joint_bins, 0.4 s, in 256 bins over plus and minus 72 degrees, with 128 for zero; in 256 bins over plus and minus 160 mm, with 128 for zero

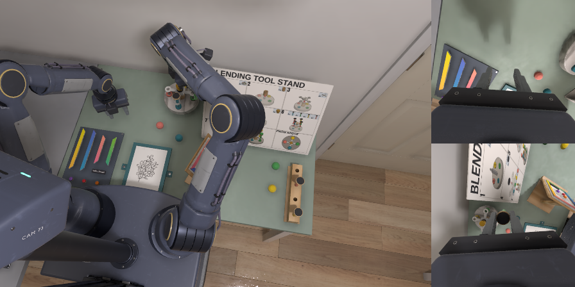R joints -5 39 30 82 -50 85 121, 511 -120 262, 6 -25 -97, -97 -25 0, 28. L joints -16 38 -13 107 -19 38 47, 446 166 93, 0 0 -100, 44 -90 0, 48. Torso joints 542. Base. Camera -9 -276 1105, 36 6 -93, 17 -99 0

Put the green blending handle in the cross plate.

118 153 119 89 127 139 133 55 128 128 128 128 128 128 128 110 128 128 128 128
